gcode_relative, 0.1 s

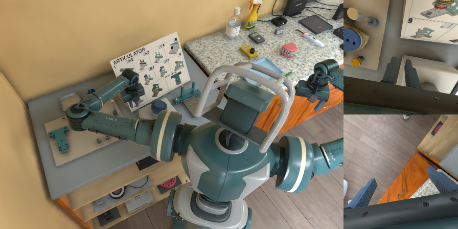R 384 -289 288, 0 0 -100, 0 100 0, 110. L 339 467 114, 6 6 -100, 70 -71 0, 19. Base. Camera -407 80 1119, 58 15 -80, 25 -97 1

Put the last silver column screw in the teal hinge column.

T2 G91 G1 X-23.4 Y15.9 Z-0.1 A-0.2 B0.1 C8.9 S18.8
